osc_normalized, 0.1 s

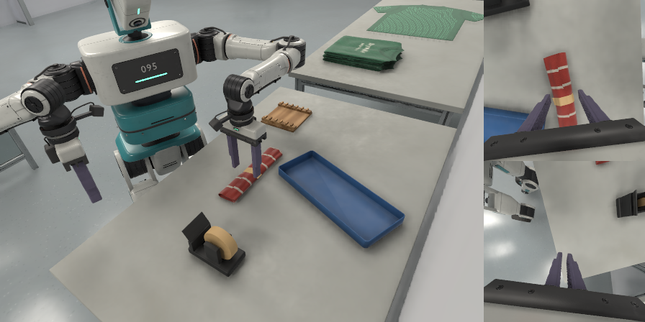R 427 -262 128, 9 1 -100, 99 7 9, 12. L 459 143 43, 0 0 -100, -93 -37 0, 70. Base. Camera 1110 -174 659, -70 33 -63, 48 87 -8

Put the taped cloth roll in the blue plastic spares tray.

[0.000, 0.000, 0.000, 0.000, 0.000, 0.000, 0.80, -0.040, 0.049, 0.000, -0.017, -0.002, 0.015, -0.09, 0.020, 0.000, -0.025]
